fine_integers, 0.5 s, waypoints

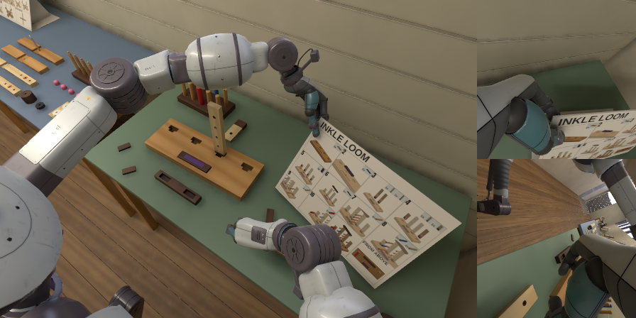R 533 -229 917, 45 21 -87, -41 91 1, 25, tips 24 26 134, 25 90 135, 9 55 92. L 869 -230 1017, -55 -55 -62, -82 24 52, 0, tips 22 -47 152, 30 -65 154, 5 -65 154. Base. Camera 291 -370 1637, 46 36 -81, 58 -81 -3
53312,-22906,91744,-5442,25767,1605,2525,2377,2643,13378,2470,8963,13544,867,5454,9247,86869,-22978,101729,15390,-16322,292,0,2155,-4656,15248,2971,-6527,15367,528,-6535,15399,0,0,0

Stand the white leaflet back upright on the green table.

53265,-22878,91766,-5350,25701,1614,2553,2366,2669,13378,2447,8956,13546,869,5382,9216,86925,-23022,101397,15416,-16245,312,8,2254,-5776,14884,2942,-5891,15115,578,-6047,15190,-74,0,-4
